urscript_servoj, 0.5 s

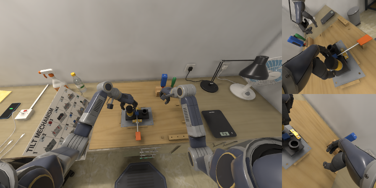R joints 33 23 -33 99 21 -80 -10, 524 -199 185, 0 0 -100, 96 28 0, 37, tips 15 21 124, 24 73 125, 6 73 125, -10 41 66, -21 39 60. L joints 18 37 -39 73 57 -87 -65, 497 50 145, 0 0 -100, -4 100 0, 56, tips 15 -11 124, 24 -82 126, 6 -82 125, -10 -41 63, -22 -40 56. Torso joints 671. Base. Head -4 50. Camera 111 -6 758, 64 -5 -77, -7 -100 0
servoj([0.5693, 0.3977, -0.5805, 1.7207, 0.3645, -1.4046, -0.1781]) # right
rq_move(156) # right
set_thumb([0.015, 0.021, 0.124]) # right
set_index([0.024, 0.073, 0.125]) # right
set_middle([0.006, 0.073, 0.125]) # right
set_ring([-0.010, 0.041, 0.066]) # right
set_little([-0.021, 0.039, 0.060]) # right
servoj([0.3066, 0.6503, -0.6860, 1.2667, 0.9905, -1.5112, -1.1269]) # left
rq_move(106) # left
set_thumb([0.015, -0.011, 0.124]) # left
set_index([0.024, -0.082, 0.126]) # left
set_middle([0.006, -0.082, 0.125]) # left
set_ring([-0.010, -0.041, 0.063]) # left
set_little([-0.022, -0.040, 0.056]) # left
set_torso([0.671])
set_base([0.000, 0.000, 0.0000])
set_head([-0.0740, 0.8712])

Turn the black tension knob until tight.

servoj([0.5684, 0.3989, -0.5807, 1.7179, 0.3642, -1.4029, -0.1778]) # right
rq_move(155) # right
set_thumb([0.014, 0.021, 0.124]) # right
set_middle([0.006, 0.074, 0.125]) # right
servoj([0.2570, 0.3380, -0.6580, 1.6533, 0.2698, -1.2709, -0.0828]) # left
set_ring([-0.010, -0.041, 0.066]) # left
set_little([-0.022, -0.040, 0.058]) # left
set_base([0.000, 0.000, 0.0002])
